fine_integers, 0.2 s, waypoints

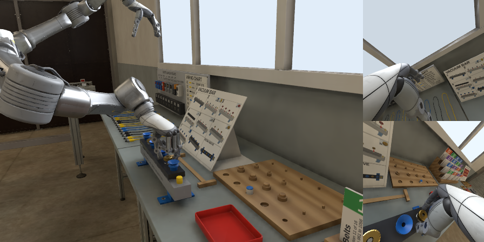R 476 -524 98, 0 0 -100, 48 -88 0, 21, tips 14 24 134, 16 77 136, 7 47 80, -11 44 71. L 674 -30 506, 0 0 -100, -100 0 0, 104, tips 9 10 133, 25 -112 135, 6 -113 135, -11 -113 131. Camera 85 -1242 415, 51 82 -24, 84 -54 -5
47573,-52355,9763,30438,7735,-49,2141,1426,2447,13434,1616,7704,13569,665,4712,7979,-1089,4372,7077,67386,-2953,50575,22216,-22212,-42,10370,877,991,13309,2492,-11246,13485,649,-11256,13531,-1138,-11317,13131

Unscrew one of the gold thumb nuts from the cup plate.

47587,-52353,9772,30436,7744,-51,1380,1526,3047,13434,1616,7104,13569,658,4732,8011,-1092,4404,7036,67391,-2956,50568,22214,-22215,-43,10370,877,991,13309,2492,-11246,13485,649,-11256,13531,-1138,-11317,13131
